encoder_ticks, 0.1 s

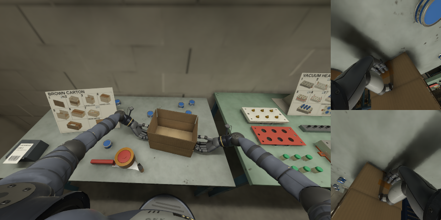R joints 32 42 -58 75 112 -55 96, 501 -123 847, 9 100 0, -8 0 -100, 40, tips 15 19 124, 21 74 125, 4 74 125, -12 75 122, -28 77 109. L joints 36 35 -46 55 107 -78 82, 523 172 847, -8 -100 0, 9 -1 100, 40, tips 16 -19 124, 21 -74 125, 4 -75 125, -13 -75 122, -28 -77 109. Torso joints 784. Base. Head 9 47. Camera 129 13 1495, 67 11 -73, 16 -99 0
2416,2529,1390,2902,3324,1422,3135,40,15,19,124,21,74,125,4,74,125,-12,75,122,-28,77,109,2454,2442,1524,2676,3260,1165,2981,40,16,-19,124,21,-74,125,4,-75,125,-13,-75,122,-28,-77,109,784,0,0,2048,2151,2583

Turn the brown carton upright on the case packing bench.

2418,2524,1387,2905,3321,1425,3141,41,14,19,124,21,73,125,3,75,126,-12,76,122,-28,77,109,2452,2440,1522,2688,3258,1172,2991,41,15,-19,124,21,-75,125,4,-75,125,-13,-75,122,-28,-77,109,784,0,0,2048,2151,2583
